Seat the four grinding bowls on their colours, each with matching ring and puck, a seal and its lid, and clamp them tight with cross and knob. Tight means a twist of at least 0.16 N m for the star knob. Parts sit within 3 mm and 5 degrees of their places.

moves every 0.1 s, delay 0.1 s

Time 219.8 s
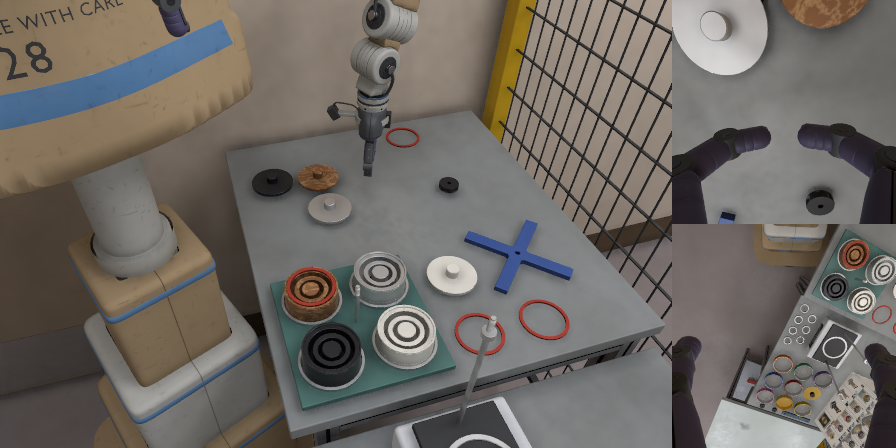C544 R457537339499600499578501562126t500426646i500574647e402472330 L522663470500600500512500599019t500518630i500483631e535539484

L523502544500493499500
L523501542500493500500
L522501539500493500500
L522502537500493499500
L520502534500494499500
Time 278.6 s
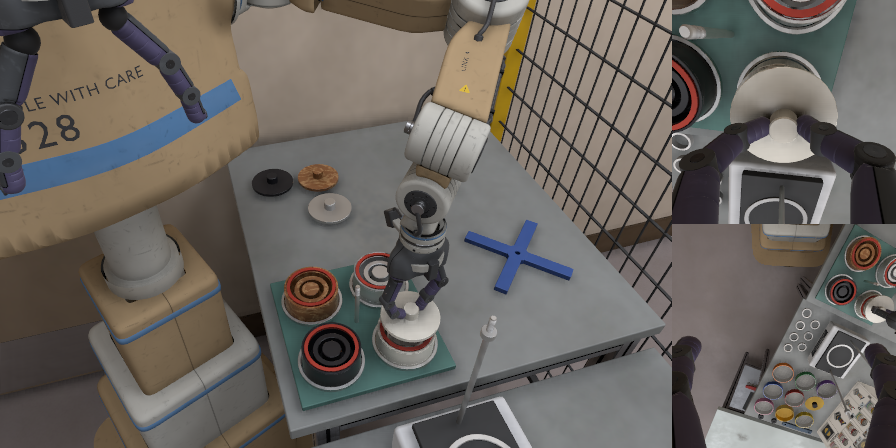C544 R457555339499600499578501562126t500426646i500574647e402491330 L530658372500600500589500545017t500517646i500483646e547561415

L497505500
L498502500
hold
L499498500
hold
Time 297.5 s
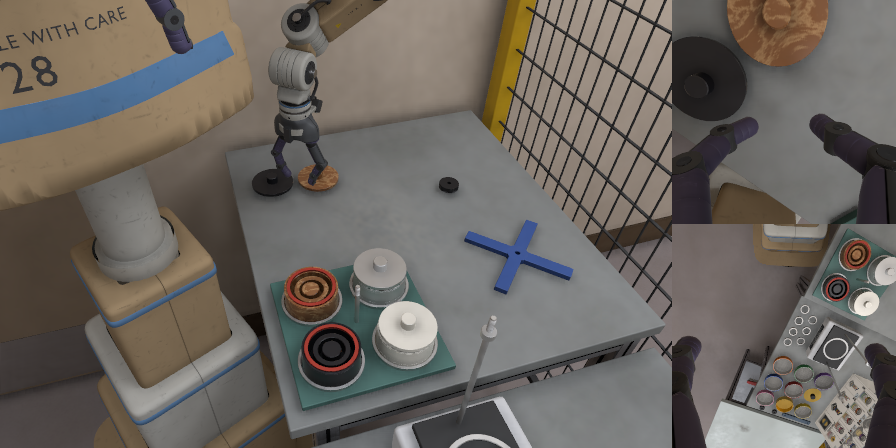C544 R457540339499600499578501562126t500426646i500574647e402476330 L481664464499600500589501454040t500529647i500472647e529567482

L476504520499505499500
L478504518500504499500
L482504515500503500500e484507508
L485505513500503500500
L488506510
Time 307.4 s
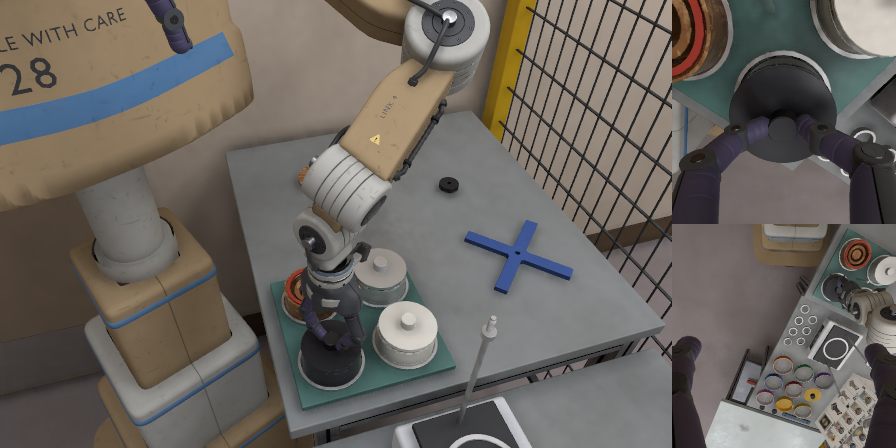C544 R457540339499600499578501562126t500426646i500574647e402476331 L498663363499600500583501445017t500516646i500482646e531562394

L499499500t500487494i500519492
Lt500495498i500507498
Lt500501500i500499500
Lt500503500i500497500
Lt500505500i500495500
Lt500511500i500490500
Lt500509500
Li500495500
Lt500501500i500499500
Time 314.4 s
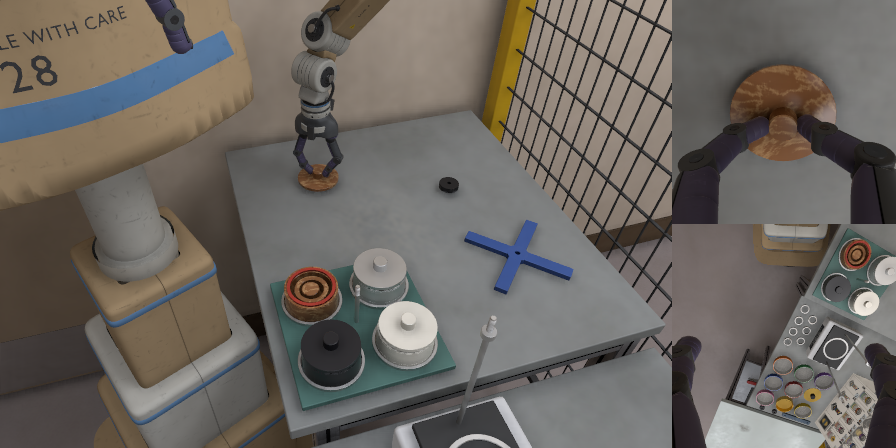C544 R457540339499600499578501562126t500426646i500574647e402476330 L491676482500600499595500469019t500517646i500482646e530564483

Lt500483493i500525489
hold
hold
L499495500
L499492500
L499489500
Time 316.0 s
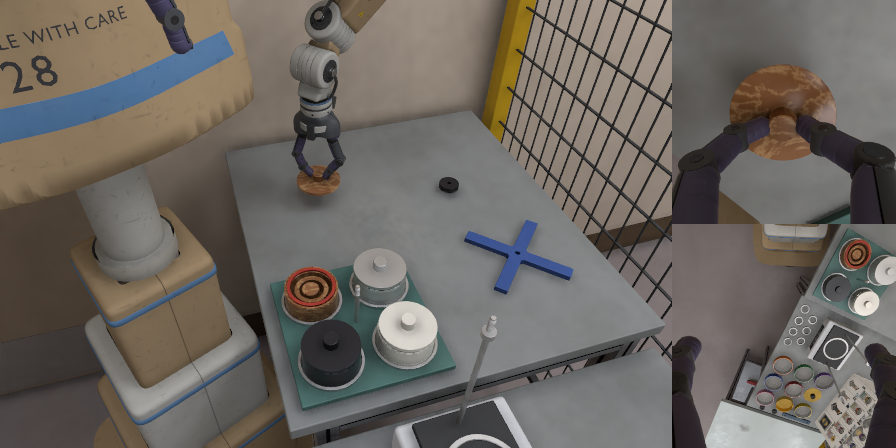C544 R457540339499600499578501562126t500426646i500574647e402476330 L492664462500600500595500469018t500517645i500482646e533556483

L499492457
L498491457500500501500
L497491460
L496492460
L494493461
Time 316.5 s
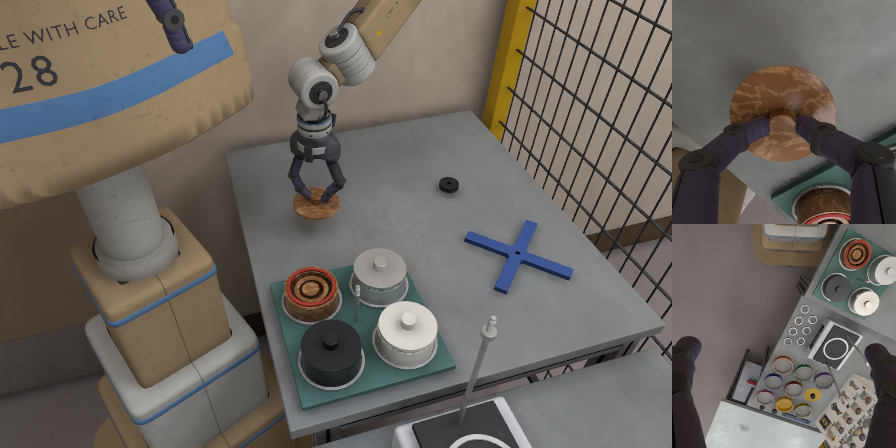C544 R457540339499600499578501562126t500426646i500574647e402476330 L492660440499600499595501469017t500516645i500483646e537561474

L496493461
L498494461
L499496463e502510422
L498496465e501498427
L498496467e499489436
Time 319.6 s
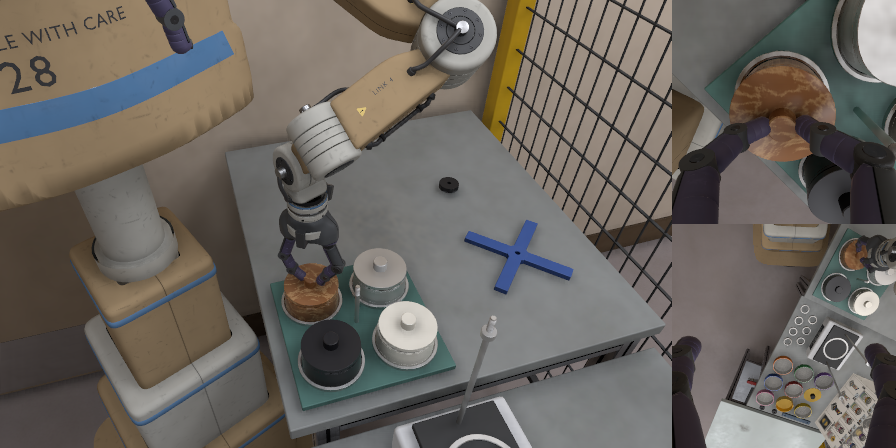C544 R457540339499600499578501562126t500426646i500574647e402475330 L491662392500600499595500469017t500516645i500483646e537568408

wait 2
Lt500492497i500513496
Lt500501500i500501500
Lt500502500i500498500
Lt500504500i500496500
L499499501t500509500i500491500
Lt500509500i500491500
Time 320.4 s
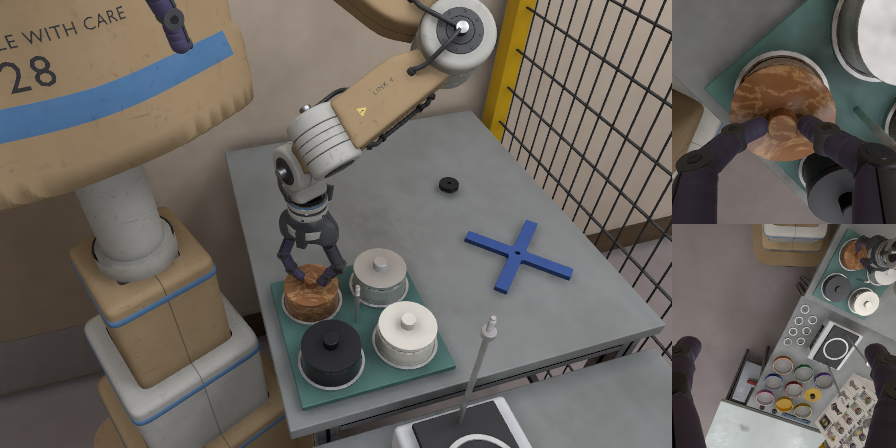C544 R457540339499600499578501562126t500426646i500574647e402475330 L491662392500600499595500469024t500520646i500480647e537568408

Li500494500
Lt500502500i500498500
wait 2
L498495500t500510500i500490500
L498491500
L499485500
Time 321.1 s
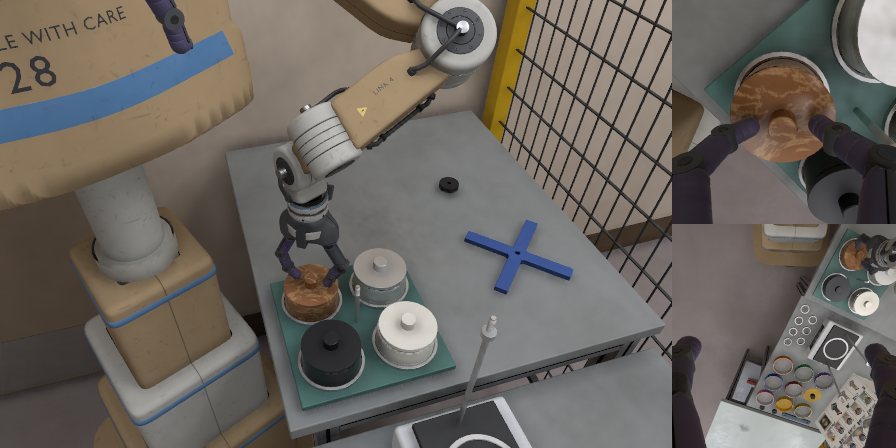C544 R457540339499600499578501562126t500426646i500574647e402475330 L491662393500600499595500469041t500529646i500472647e537568408

L501481502i500496500
L509480504501503500500
L518483507501506500500
L528489510501510499500e519480526
L536495513501513499500
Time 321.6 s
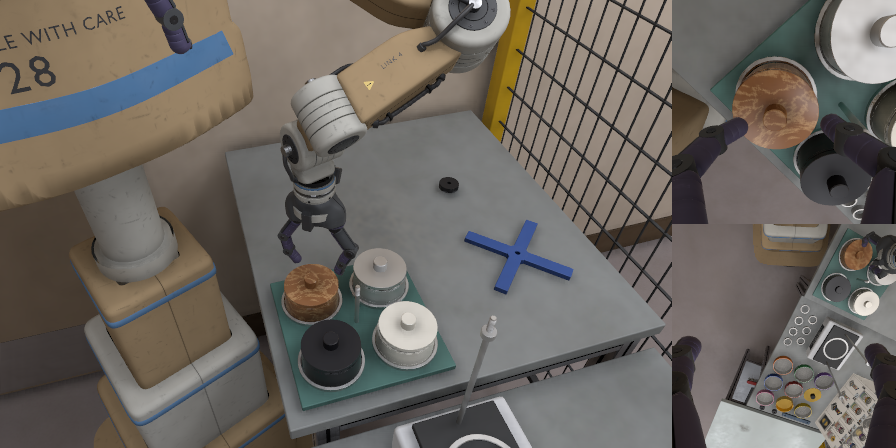C544 R457540339500600499578501562126t500426646i500574647e402475330 L494654394499600500594500465057t500537646i500463647e541562410

L542497515501514499500
L546496517501516499500
L548496518501517499500
L549497519501517499500
L549498518501516499500
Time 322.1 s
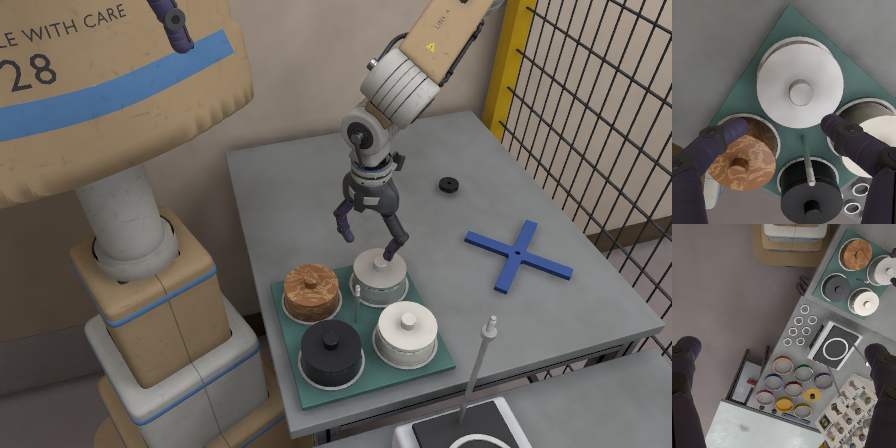C544 R458540339499600499578501562126t500426646i500574647e402475329 L517652402501600501581500442058t500537646i500463647e549553432

L548499516501516499500
L547501514500515499500
L547502513500515499500
L547504513500514498500e499493512
L548505513501514498500
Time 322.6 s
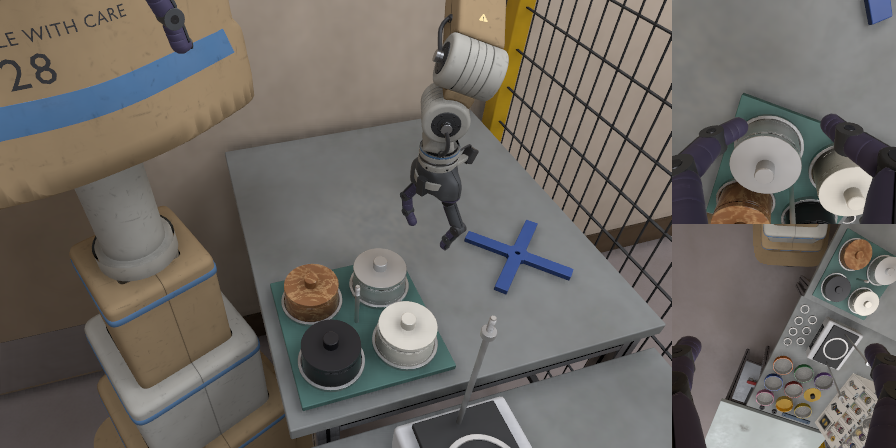C544 R457540339499600499578501562126t500426646i500574647e402475329 L542653410502600502562500422058t500537646i500463647e550547449

L547506511500513498500
L546507511500513499500
L542507511500512498500
L538506510500511498500
L534506510500510498500
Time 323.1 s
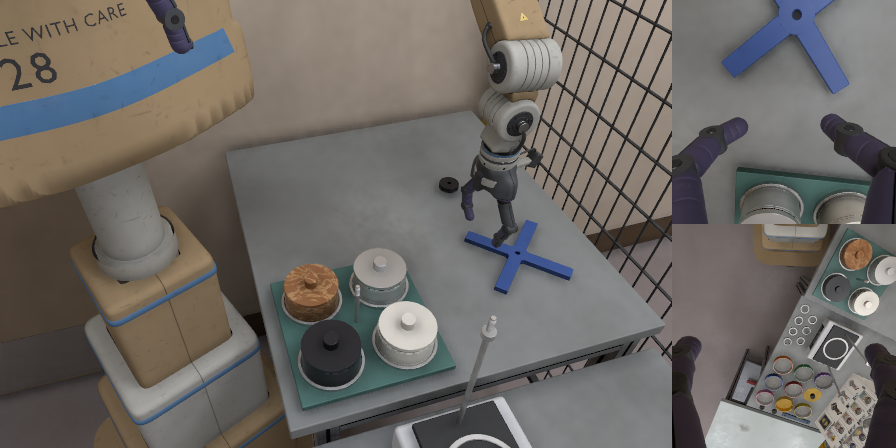C544 R458540339499600499578501562126t500426646i500574647e402475329 L567657416504600502542500409058t500537646i500463647e550547450

L531506509500509498500
L527509508501508499500
L523512507501506499500
L516514504500505499500
L510516503
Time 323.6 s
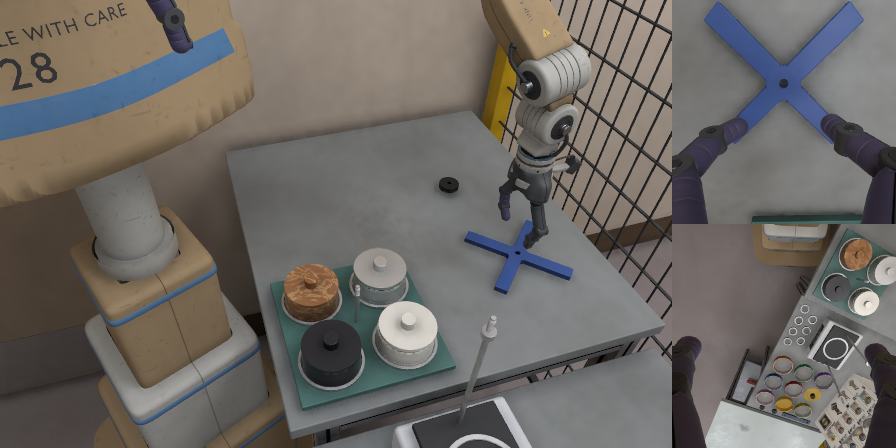C544 R457540339500600499578501562126t500426646i500574647e402475329 L583663421505600502528501404058t500537646i500463647e550551443

L504514502
L501512501500501498500
L500507500
L499504501
L498501501
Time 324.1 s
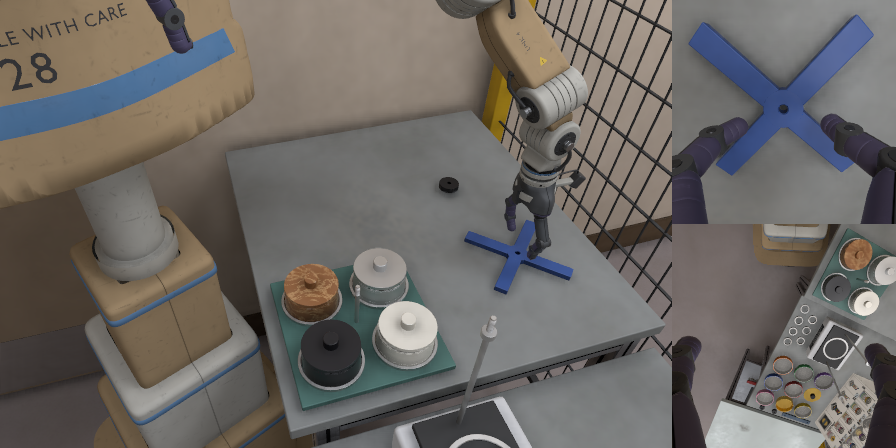C544 R457540339499600499578501562126t500426646i500574647e402475329 L587671422506600502525500403058t500537646i500463647e548559438

hold
hold
hold
L499500500
L499504500
L499508500
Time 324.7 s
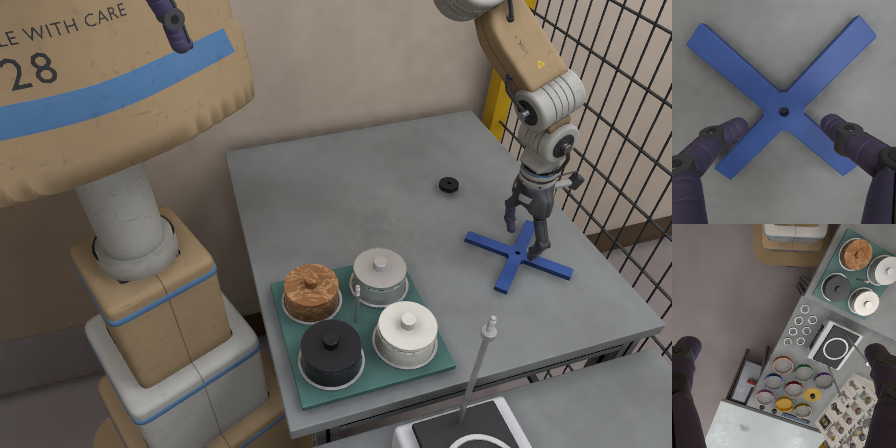C544 R457540339499600499578501562126t500426646i500574647e402475329 L587672422506600502525500403058t500537646i500463647e547560437

L498510500
L498511500500500500500
L498509500
L498506500
L498503500
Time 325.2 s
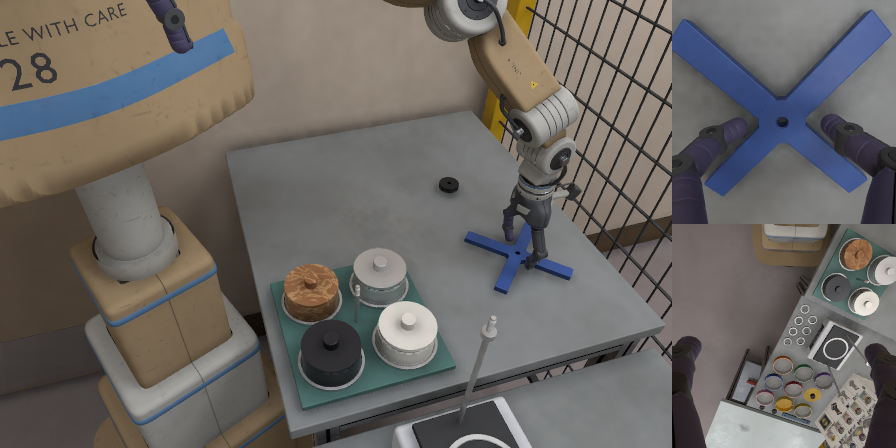C544 R457540339499600499578501562126t500426646i500574647e402475329 L587678422506600502525500403058t500537646i500463647e545566433

hold
hold
hold
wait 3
L497497501
hold
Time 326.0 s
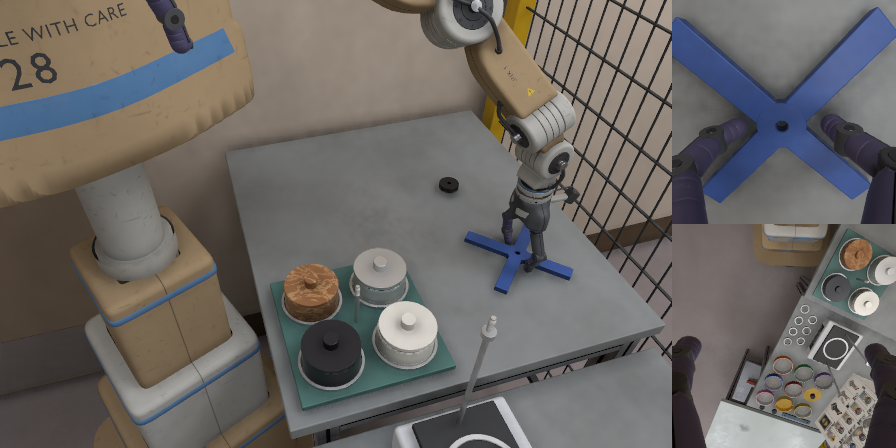C544 R457540339499600499578501562126t500426646i500574647e402475329 L587679422506600502525500403058t500537646i500463647e544568432

hold
L498497500
hold
L498498501
L497499501
L497499501
hold
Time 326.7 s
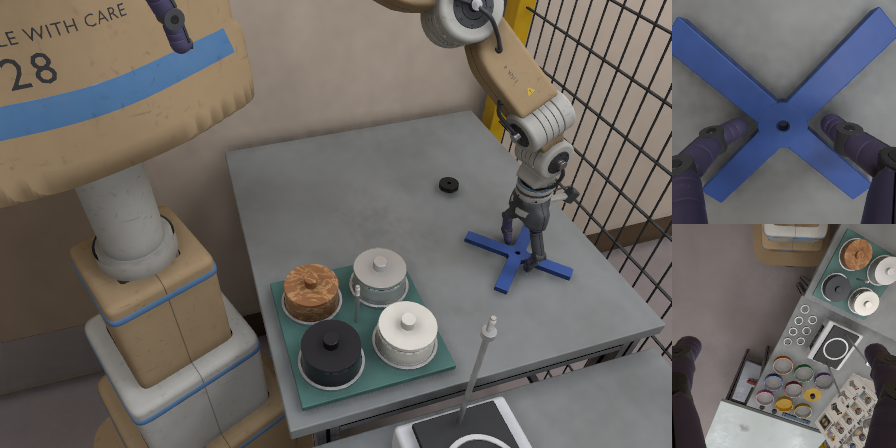C544 R457540339499600499578501562126t500426646i500574647e402475329 L587679422506600502525500403058t500537646i500463647e544568432

hold
Lt500495500i500505500
hold
Lt500495500i500505500
Lt500495500i500505500
Lt500495500i500505500
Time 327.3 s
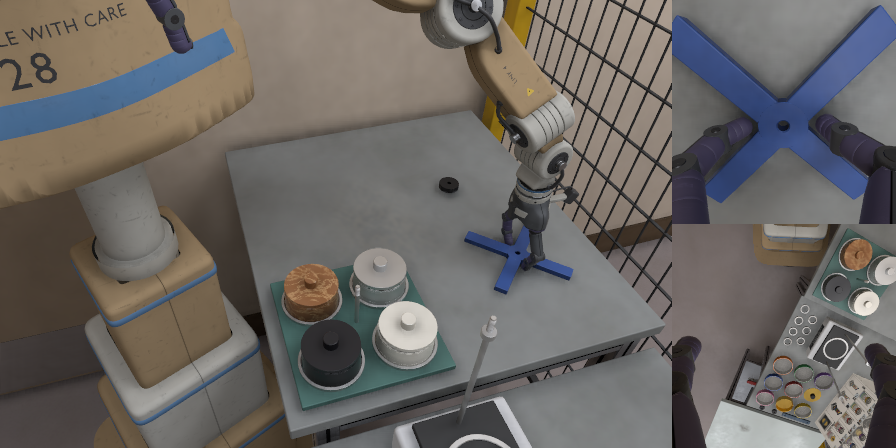C544 R457540339499600499578501562126t500426646i500574647e402475329 L587679422506600502525500403049t500533646i500467647e544568432

Lt500495500i500505500
Lt500495500i500505500
Lt500495500i500505500
Lt500497499i500506498
Lt500492498i500515496
Lt500486495i500523492
Lt500485495i500523492
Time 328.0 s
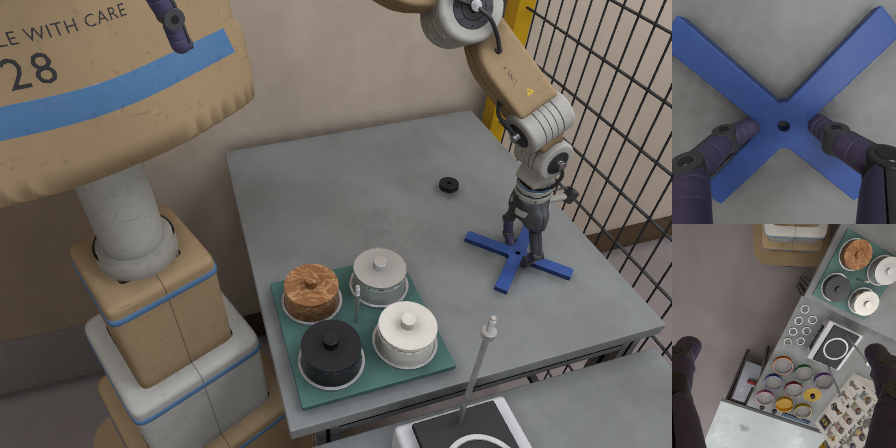C544 R458540339499600499578501562126t500426646i500574647e402475329 L587679422506600502525500403035t500526646i500474646e544568432

Lt500486496i500520494
Lt500490498i500515496
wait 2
L498495500t500490497
L498492501
L498488501t500489497i500517495
L498484502t500486496i500520494
L497479500t500484495i500523492
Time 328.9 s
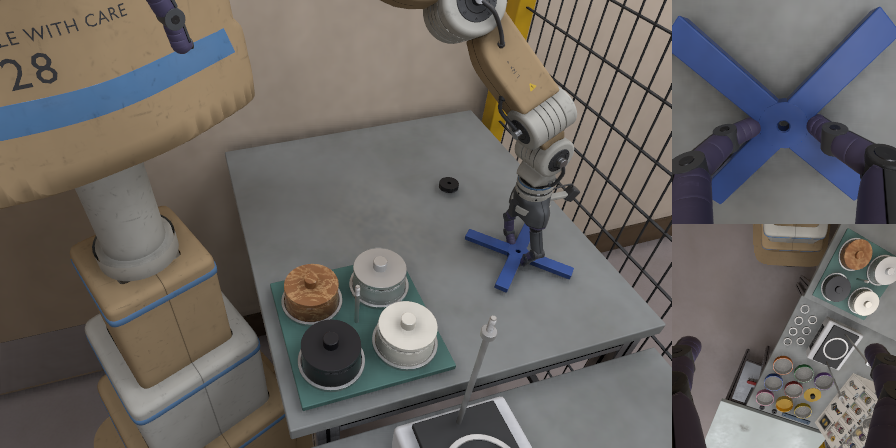C544 R458540339499600499578501562126t500426646i500574647e402475329 L587678422506600502525500403035t500526646i500474647e545566434

L497476500t500482493i500526490
L495474499t500480492i500529488
L492473498t500478491i500532486
L489471495t500479492
L487471494
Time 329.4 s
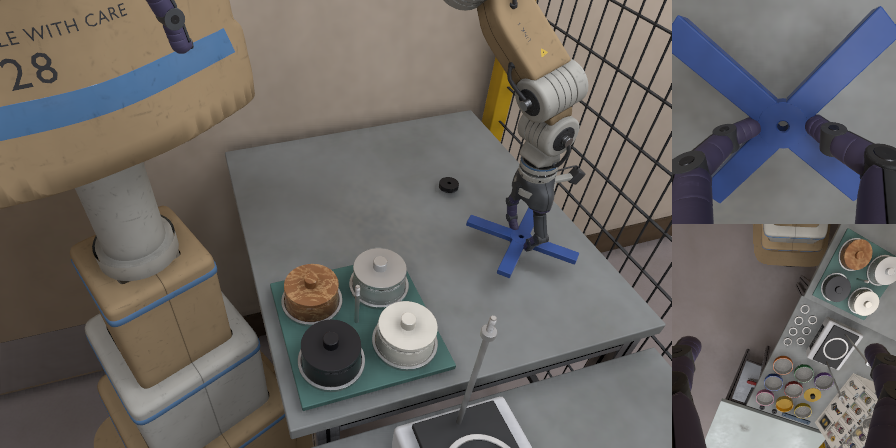C544 R457540339499600499578501562126t500426646i500574647e402475329 L585667421506600502525500403034t500525645i500474647e549555441

L486472494
L486474494500499501500
L487478495
L490481496
L492484497
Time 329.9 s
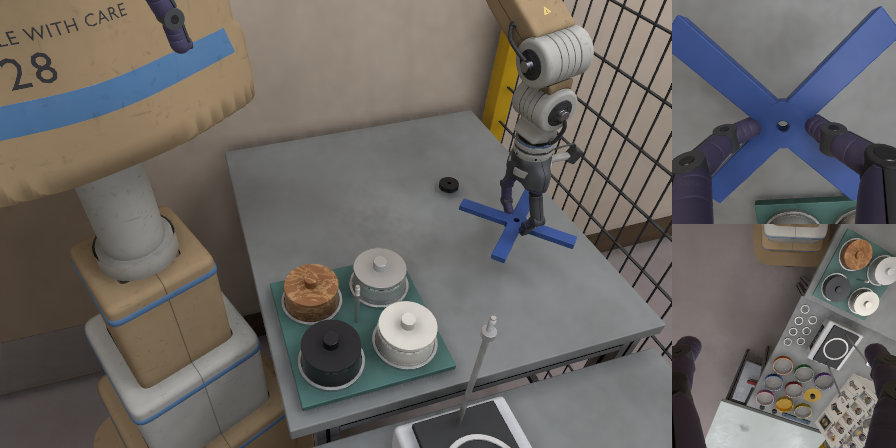C544 R457540339499600499578501562126t500426646i500574647e402475329 L579654418506600502526500403034t500524645i500474646e550546449

L493486497
L494490498
L496493499
L496495499
hold
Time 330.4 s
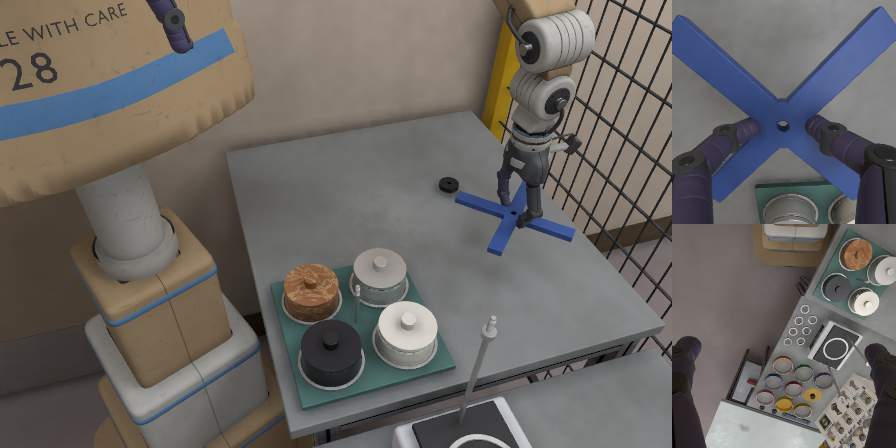C544 R457540339499600499578501562126t500426646i500574647e402475329 L577649417506600502526500403034t500524645i500474646e550543451

hold
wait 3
L499498501
hold
hold
hold
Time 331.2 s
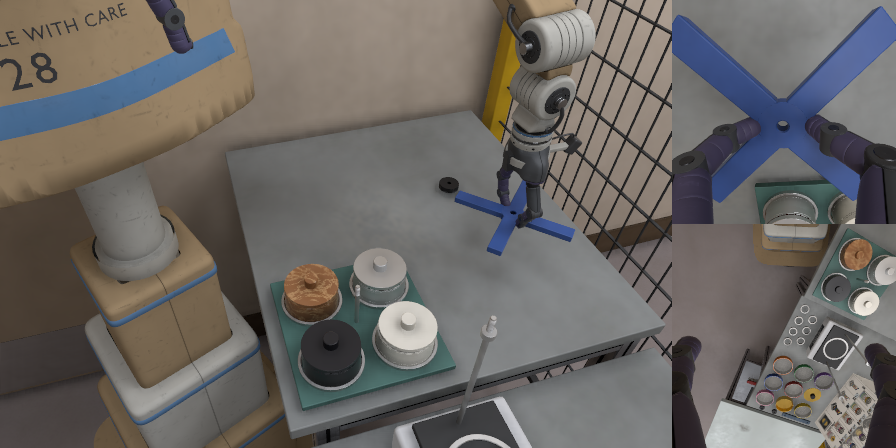C544 R457540339499600499578501562126t500426646i500574647e402475329 L577649417506600502526500403034t500524645i500474646e550543451

L495497499
L492497497
L489496495
L485496494
L481495492
L477494490500499500500
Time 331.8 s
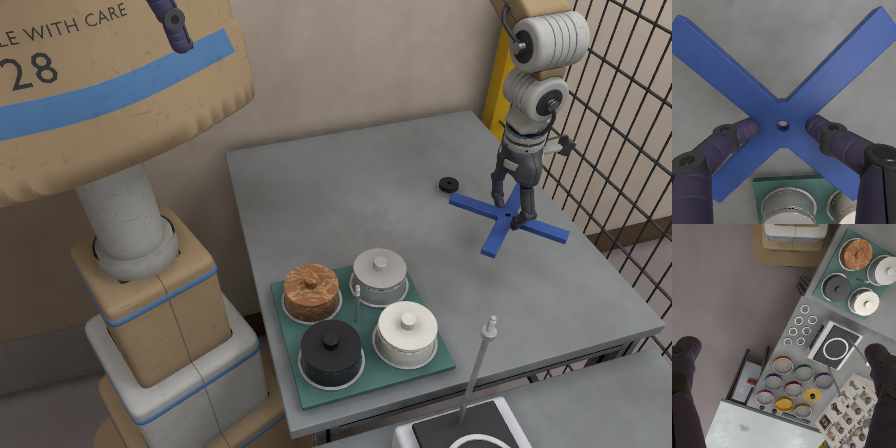C544 R457540339499600499578501562126t500426646i500574647e402475329 L573649415506600502526500403034t500524645i500474646e550543451

L473494487
L470494486
L466495484
L463495483500499500500
L461495481
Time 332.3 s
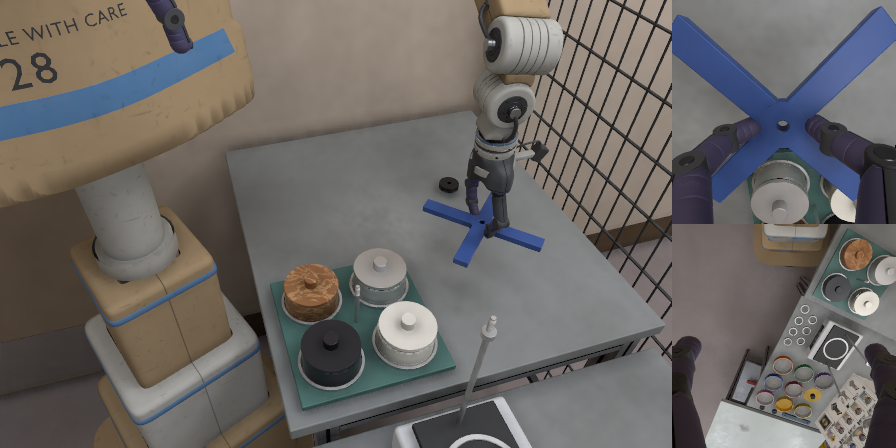C544 R457540339499600499578501562126t500426646i500574647e402475329 L559647409506600502526500404034t500524645i500474646e550543449

L460495480
L459496479
L458497478
L460497479e499504465
L462497480500499500500
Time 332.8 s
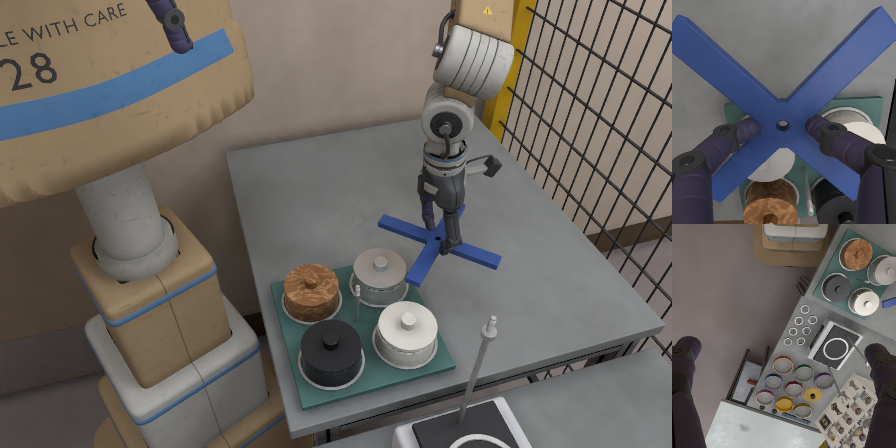C544 R457540339499600499578501562126t500426646i500574647e402475329 L539646398506600502527500404033t500524645i500474646e551545438

L464499483
L467500484
L469499486500500501500
L472497487
L476496489
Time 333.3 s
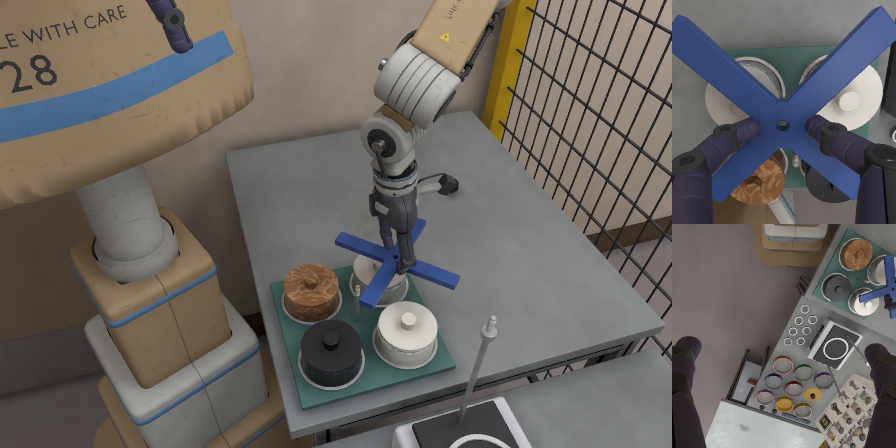C544 R457540339499600499578501562126t500426646i500574647e402475330 L521647389506600502528500404033t500524645i500474646e548549421

L478496490
L480499491
L483502492500499500500
L487503494
L490504496500500500500
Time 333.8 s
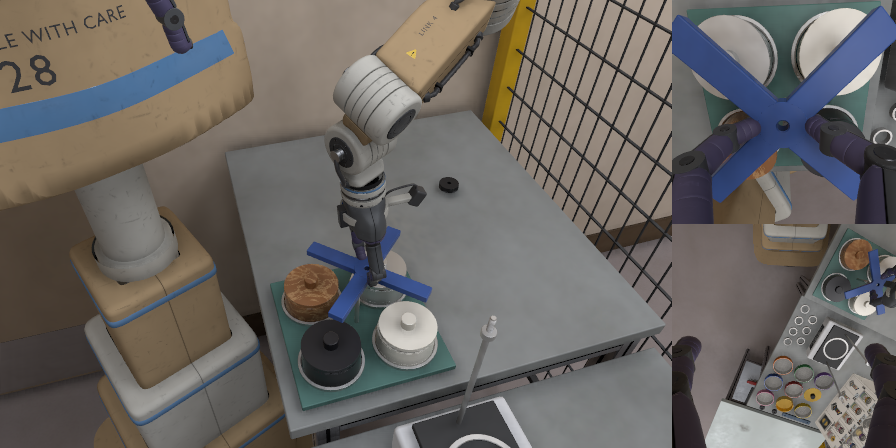C544 R457540339499600499578501562126t500426646i500574647e402475330 L511647384506600502529500404033t500524645i500474646e544551410

L493503498
L496502499
hold
L498499500
hold
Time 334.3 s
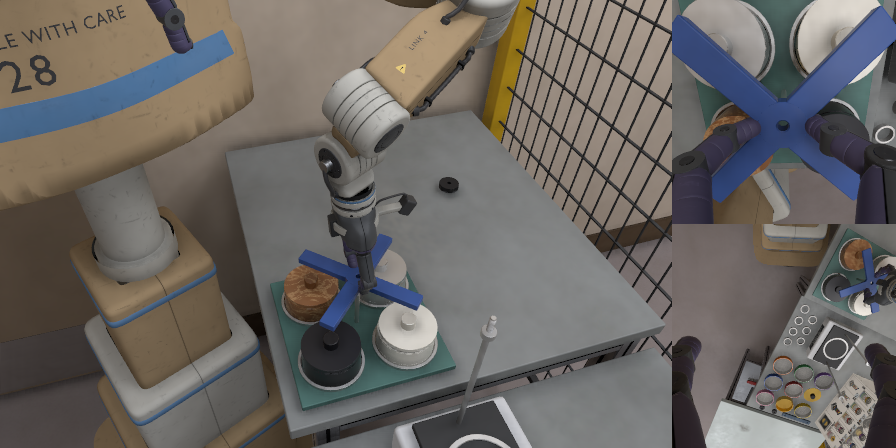C544 R457540339499600499578501562126t500426646i500574647e402475330 L508649382506600502529500404033t500524645i500474646e542553407

hold
L498499500
L498501500e499499497
L498503500
L499504501
L499504501
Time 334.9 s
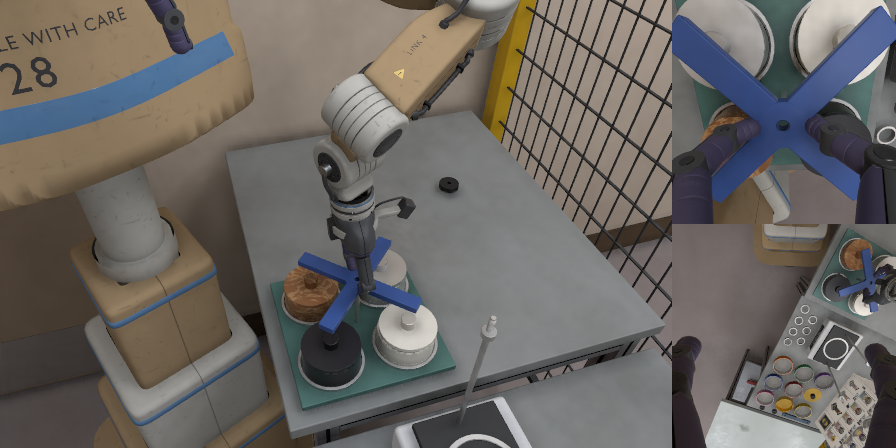C544 R457540339499600499578501562126t500426646i500574647e402476330 L508651382506600502529500404033t500524645i500474646e542554407

L499504500
L499502500
L499501500
hold
hold
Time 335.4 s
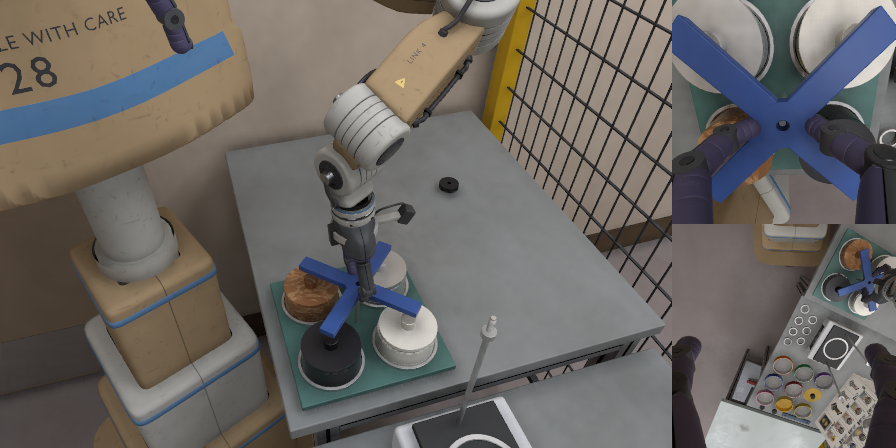C544 R457540339499600499578501562126t500426646i500574647e402475330 L508654382506600502529500404033t500524645i500474646e542556407

hold
L498499501
L498501501
L498503501
L499505500
L499506500
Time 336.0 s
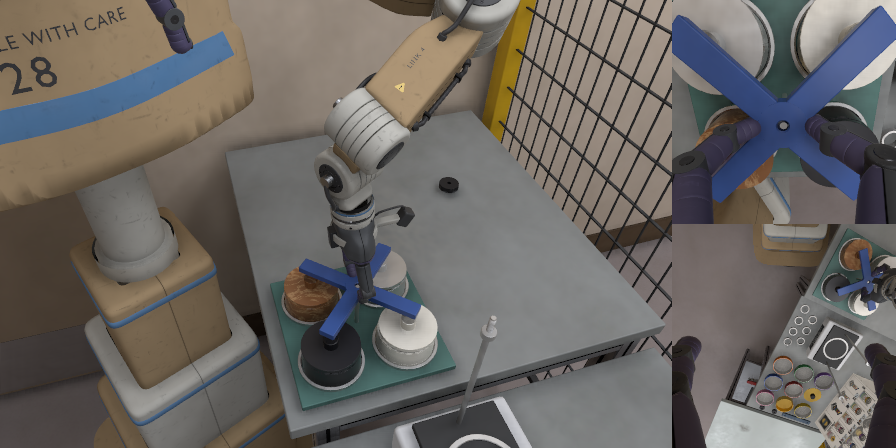C544 R457540339499600499578501562126t500426646i500574647e402475330 L508655383506600502529500404033t500524645i500474646e542557407

L499506500
L498504500
L498503501
L498502501
hold
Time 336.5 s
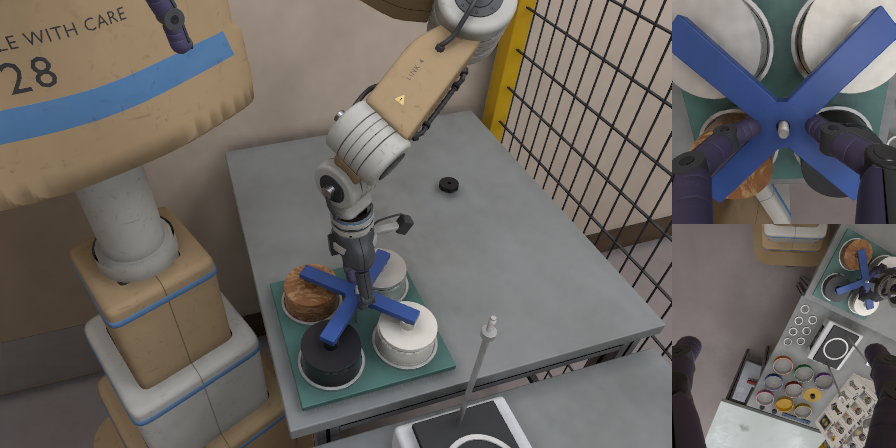C544 R457540339499600499578501562126t500426646i500574647e402475330 L508659383506600502529500404033t500525645i500475646e541559407

L499499500
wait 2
L499500500t500484494i500525491
Lt500495499i500509498
Lt500501500i500499500
Lt500503500i500497500
Lt500505500i500495500
L498499501t500511500i500491500
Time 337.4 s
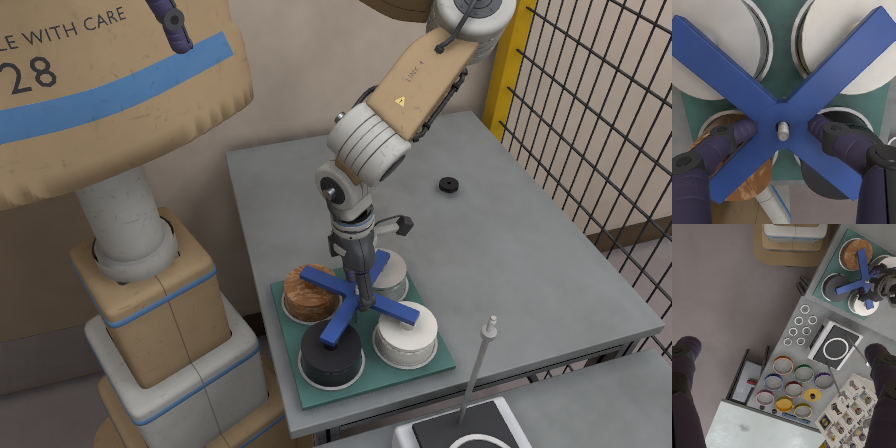C544 R457540339499600499578501562126t500426646i500574647e402476330 L508660383506600502529500404039t500527646i500472646e541559407

hold
Lt500506500i500495500
hold
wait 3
L499495500t500502500i500498500
L499491500
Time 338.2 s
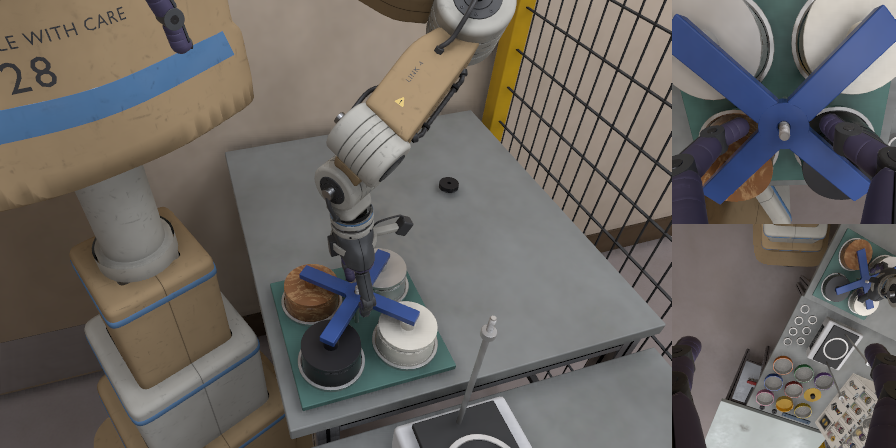C544 R457540339499600499578501562126t500426646i500574647e402476330 L508660383506600502529500404056t500536646i500464646e541560407

L498485501
L499480501
L501476504500498500500
L504475509500496500500
L510482519500491500500
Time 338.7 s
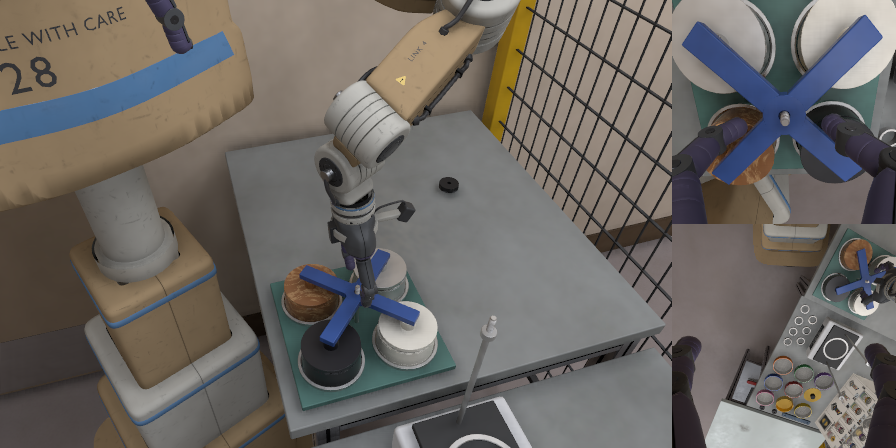C544 R457540339499600499578501562126t500426646i500574647e402476330 L509652383506600501530500405059t500538646i500463646e543555408

L516491530501487500500
L521496538500484501500
L523498542500482501500
L524500544500481501500e509491559
L524500543500481501500
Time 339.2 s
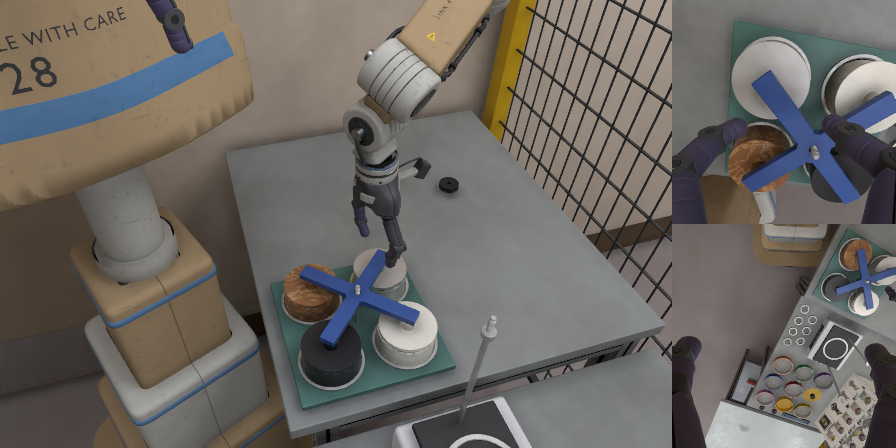C544 R458540339500600499578501562126t500426646i500574647e402476330 L518647398504600502551500414059t500538646i500463646e549551428

L524501543499481501500
L524503545499481501500
L525504545499481500500
L526505544500481500500
L525505543500482500500
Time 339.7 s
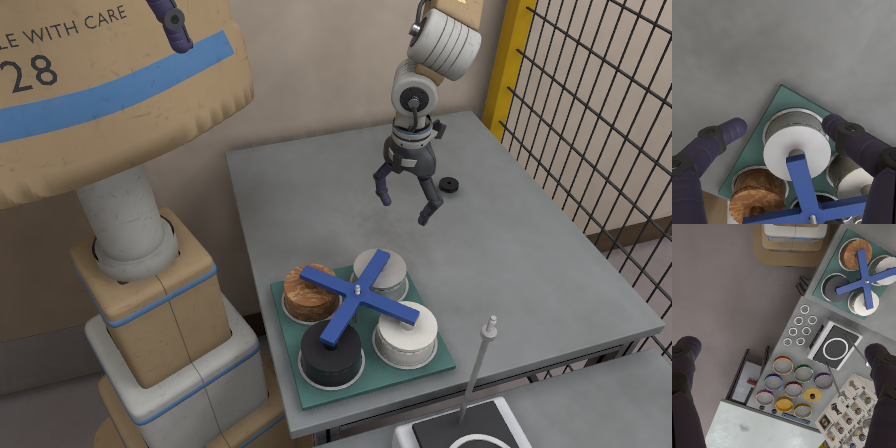C544 R457540339500600499578501562126t500426646i500574647e402475330 L532649421501600502578500437059t500538646i500463646e547546460

L525505544499482500500
L524506545499482500500
L524507546499482500500
L523507545499483500500
L522506544499483500500
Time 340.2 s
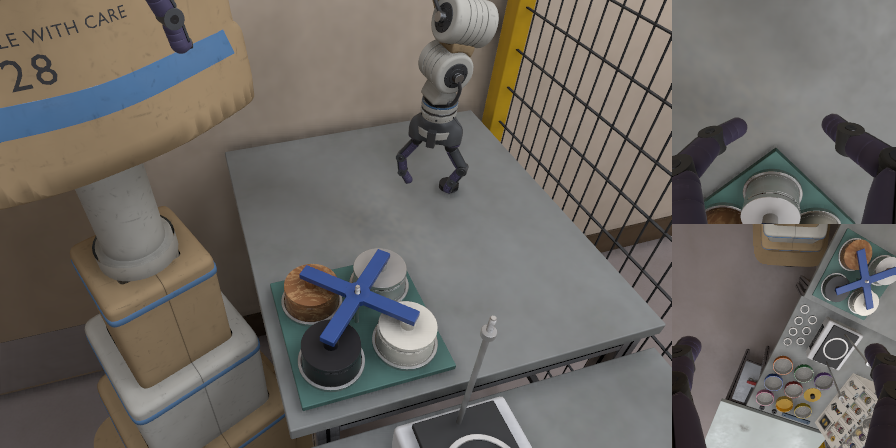C544 R457540339500600499578501562126t500426646i500574647e402475329 L546653444500600501594501465059t500538646i500463646e538542480

L521506541500484499500
L520506538500485499500
L518507533500487499500
L517508528499488499500
L514511523499491499500
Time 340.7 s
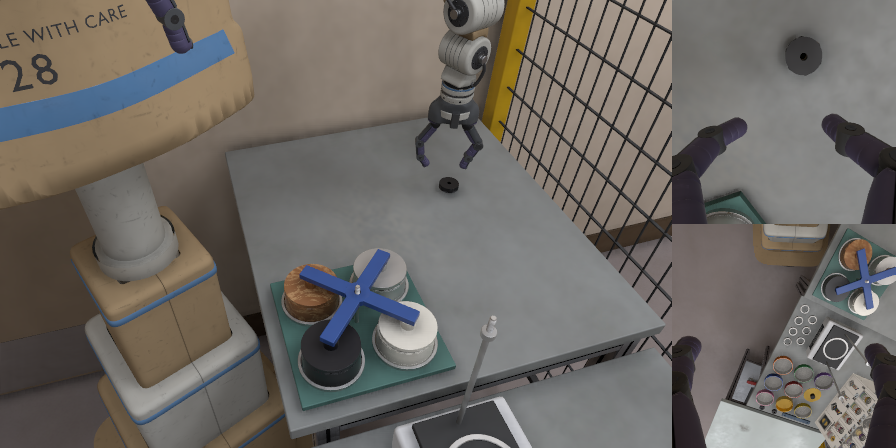C544 R457540339500600499578501562126t500426646i500574647e402475329 L558657464500600500600500492059t500538646i500463646e535540485

L510515517500493500500
L505517511500495500500
L502517507500497499500
L500515504
L499513501
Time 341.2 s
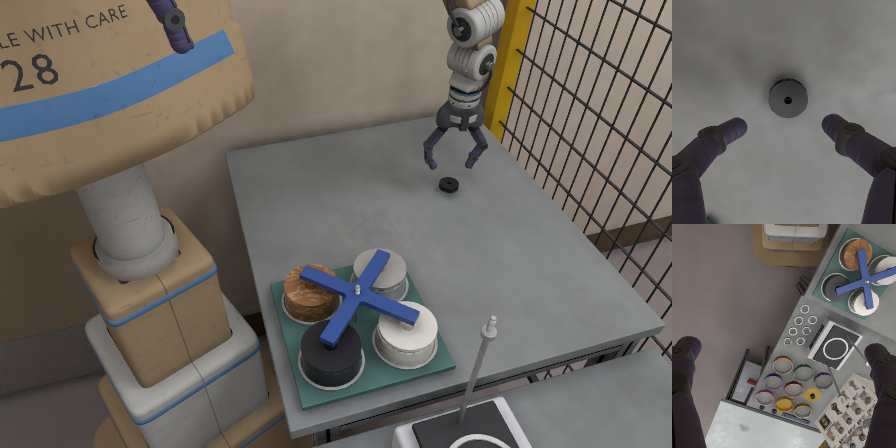C544 R458540339499600499578501562126t500426646i500574647e402475329 L563666472499600499600501504059t500538646i500463646e538544479

L499508500
L499504500
L499501500
hold
hold
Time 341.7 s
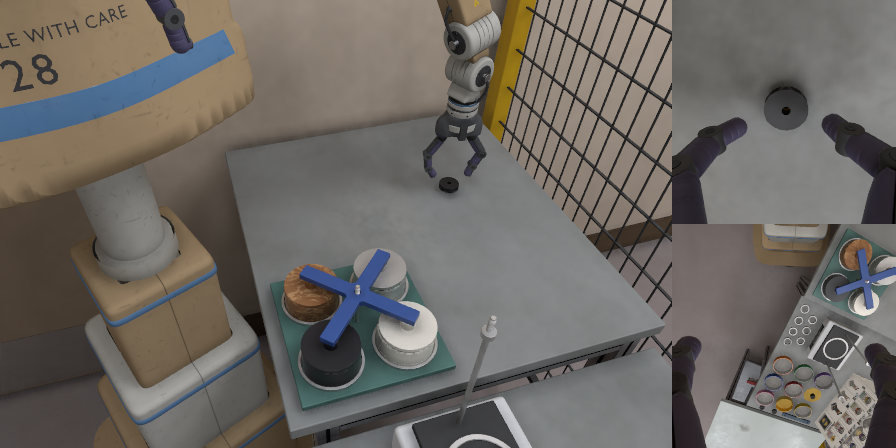C544 R457540339499600499578501562126t500426646i500574647e402475329 L563671473500600499600500504059t500538646i500463646e540548476

hold
hold
hold
L499498500
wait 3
L499501500
L500505500
L500509500
L500511500
